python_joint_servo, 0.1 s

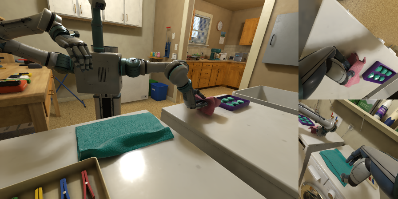R joints 126 52 91 127 88 59 -161, 389 41 203, 8 28 -96, 61 75 27, 36, tips 15 22 122, 21 73 123, 4 73 123, -13 74 120, -28 75 108. L joints 57 95 127 117 -57 -155 3, 345 557 61, -23 96 -18, -3 18 98, 1, tips 16 -31 121, 21 -48 119, 4 -47 123, -13 -48 119, -27 -50 106. Torso joints 665. Camera 936 249 284, -93 8 -35, 6 100 5
right.servo_j([2.191, 0.912, 1.592, 2.223, 1.540, 1.029, -2.804])
right.gripper.move(0.036)
right.move_thumb(0.015, 0.022, 0.122)
right.move_index(0.021, 0.073, 0.123)
right.move_middle(0.004, 0.073, 0.123)
right.move_ring(-0.013, 0.074, 0.120)
right.move_little(-0.028, 0.075, 0.108)
left.servo_j([0.992, 1.659, 2.213, 2.037, -0.989, -2.708, 0.049])
left.gripper.move(0.001)
left.move_thumb(0.016, -0.031, 0.121)
left.move_index(0.021, -0.048, 0.119)
left.move_middle(0.004, -0.047, 0.123)
left.move_ring(-0.013, -0.048, 0.119)
left.move_little(-0.027, -0.050, 0.106)
torso.move(0.665)

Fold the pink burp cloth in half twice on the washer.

right.move_thumb(0.015, 0.021, 0.122)
right.move_index(0.021, 0.074, 0.123)
right.move_middle(0.004, 0.073, 0.122)
left.servo_j([0.978, 1.624, 2.237, 2.050, -0.889, -2.791, 0.161])
left.gripper.move(0.000)
left.move_thumb(0.020, -0.070, 0.100)
left.move_index(0.019, -0.030, 0.109)
left.move_middle(0.005, -0.035, 0.116)
